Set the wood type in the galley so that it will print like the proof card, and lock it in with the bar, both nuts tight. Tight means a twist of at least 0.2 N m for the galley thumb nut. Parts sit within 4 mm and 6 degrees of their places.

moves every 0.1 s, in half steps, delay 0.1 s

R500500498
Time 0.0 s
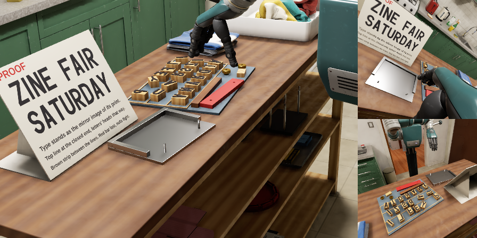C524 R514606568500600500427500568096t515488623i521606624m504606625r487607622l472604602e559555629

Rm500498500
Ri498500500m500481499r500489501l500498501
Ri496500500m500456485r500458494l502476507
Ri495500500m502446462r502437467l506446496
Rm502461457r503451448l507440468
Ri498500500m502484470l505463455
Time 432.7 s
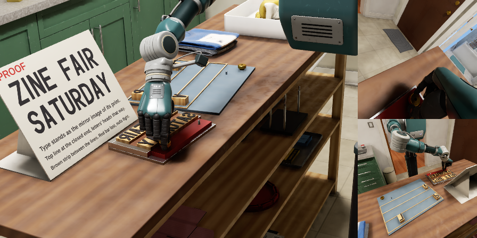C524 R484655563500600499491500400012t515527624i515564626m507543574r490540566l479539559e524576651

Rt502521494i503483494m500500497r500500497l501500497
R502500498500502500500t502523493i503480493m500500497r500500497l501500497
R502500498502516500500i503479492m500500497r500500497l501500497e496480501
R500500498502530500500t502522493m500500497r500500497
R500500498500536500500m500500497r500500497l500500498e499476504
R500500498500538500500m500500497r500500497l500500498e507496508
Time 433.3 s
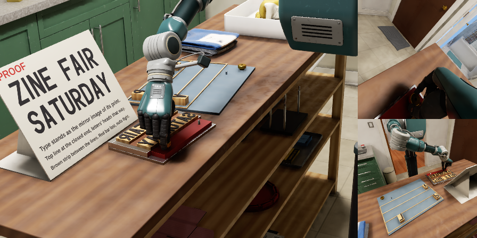C524 R484655564500600500478500402010t515529624i515563625m507544569r490540561l479539555e523572652

R500500498500540500500
R503500497500540500500m500500497r500501497l500501498
R503500497500538500500
R500500498500538500500m500500497
R500500498500540500500
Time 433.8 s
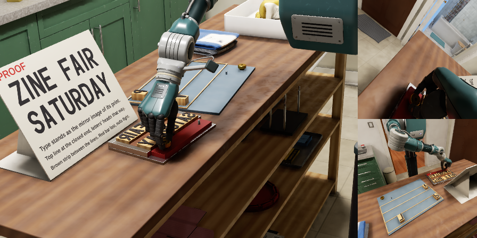C524 R484655563500600500448500415010t514529624i516563625m507544565r490541557l479540552e527577654

R500500498500540500500t504522493m500501498r500501499l500501499
R500500498500540500500
R500498498502540500500e511540496
R502498498502540500500r499502499l500501500
R502500498502538500500
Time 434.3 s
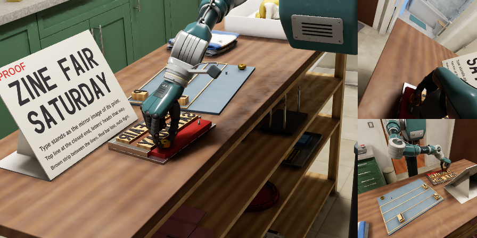C524 R484655564500600500422500438010t515529624i516563625m507545563r490542556l478541551e531589654

R502498498500538500500
R502500498500536500500
R502500498500524500500
hold
hold
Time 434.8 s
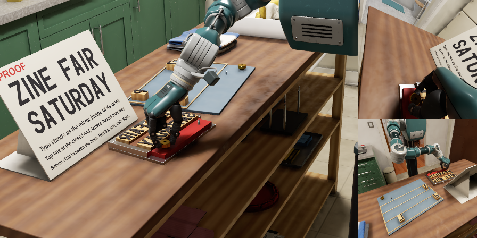C524 R484655564500600499408500461010t515529624i515563625m507545562r490543556l478542551e533596652

Rt502516495i502484494
Rt501506499i501494499
Rt500499500i500501500
Rt500498500
R500500498t500498500i500501500
Rt500498500i500501500
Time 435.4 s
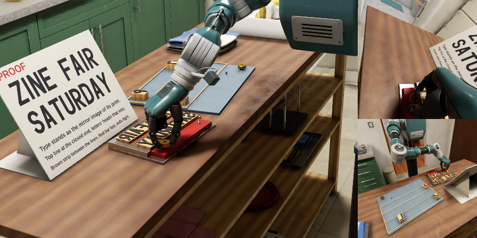C524 R484655564500600499408500461014t515527624i515566626m507545562r490543556l478542551e533595652

Rt500496500i500504500m500500502r500499501l500499501
Rt500497500i500504499m500499506r500499502l500500503
Rm500498507r500498506l500499504
Ri500501500m499499507r500499504l501498506
R501500496500498500500m499500505r500499507
R501500496500486500500m500501503l500500502
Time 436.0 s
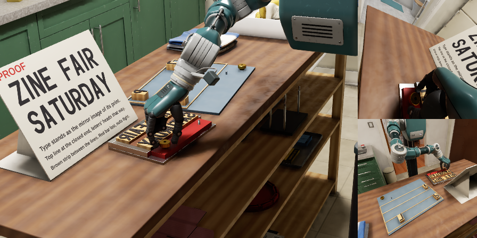C524 R484655564500600499408500461018t515524624i515571625m506543571r490541561l478540557e533595652

R501498496500472500500i500499500m500500502r500499503l500500502e495470513
R500498498500462500500m500500502r500500501
R503500497500460500500
R503502497500460500500
R503500497500462500500
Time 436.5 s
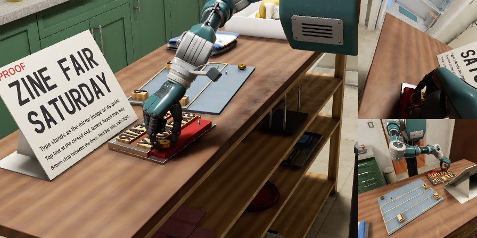C524 R484655563500600500422500438018t515524624i515570626m506543574r490540566l478540559e531587655

R500498498500462500500e481448502
R500498498500462500500
R500500498500460500500
R500502498500462500500
R500500500500462500500
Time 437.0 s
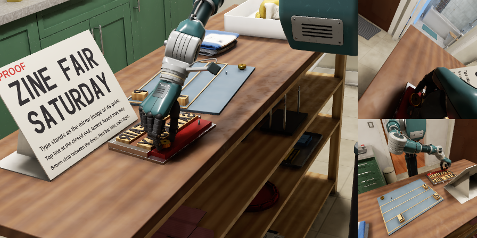C524 R484655564500600500447500415018t515524624i515570626m506543574r490540566l478540559e526575654

R500500498500462500500e483466486
R498498498500462500500e493498492
R501500496500462500500
R503500497500460500500
R502500498500462500500
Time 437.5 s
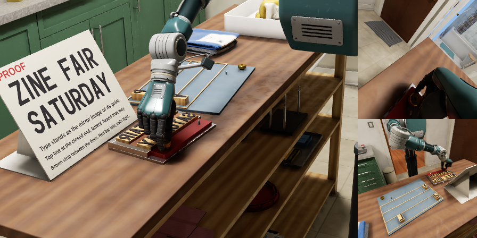C524 R484655564500600500477500403018t515524624i515570626m506543574r490540566l478540559e524573652

R503500497500474500500
R500498498500490500500
hold
R500500498t500503500i500497500
Rt500505500i500495500
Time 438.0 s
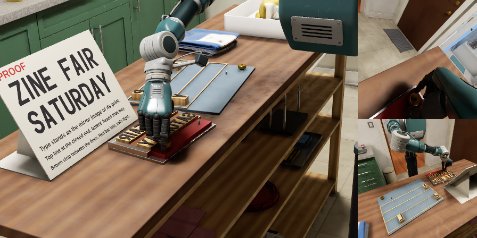C524 R484655564500600500491500400018t515524624i515570626m506543574r490540566l478540559e524576651

Rt500505500i500495500
Rt500505500i500494500
Rt500499500i500494500
Rt500504499i500496499
Rt501512496i502489496m500500498r500500498l501500499
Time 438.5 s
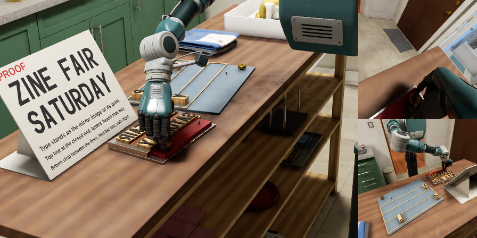C524 R484655564500600500491500400011t515527625i515564626m506543574r490540566l478540559e524576651

Rt502521493i503482493m500500497r500500497l501500497
R500500498500502500500t502522493i503480493m500500497
R503498497500514500500m500500497r500500497l501500498
R503498497500530500500i503480493m500500497r500500497l501501498
R503500497500538500500m500500497l501501498
R503500497500538500500m500500497r500500497l500500498e505490507
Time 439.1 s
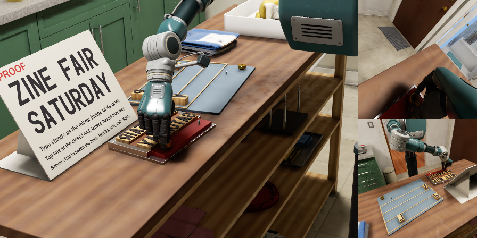C524 R484655564500600500478500402009t514529624i515563625m506543569r490540561l479540555e524572652

R501500496500538500500m500500497l500500498
R501500496500540500500m500500497r500501497l500500498
R501500496500540500500
R500498498500540500500t504521493m500501497r500501498l500501498
R500500498500540500500
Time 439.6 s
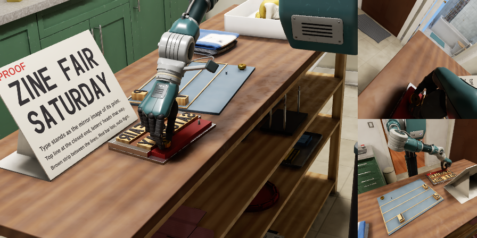C524 R484655564500600499447500415009t514529624i515563625m506544565r490541557l479541552e527578655

R502500498502538500500
R502500498502538500500m500501499r500502499
R501500496500540500500
R502500498500540500500e510536492
R502500498500538500500
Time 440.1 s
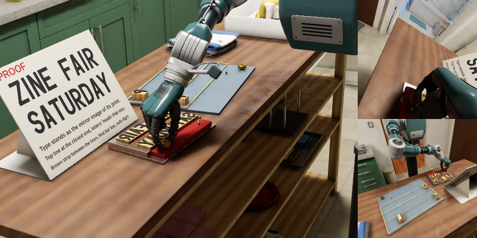C524 R484655564500600499422500438010t515529624i515563625m506545562r490543556l478541551e532589655

R500500498502538500500
R500498498500536500500
R500498498500524500500
hold
R501500496502502500500
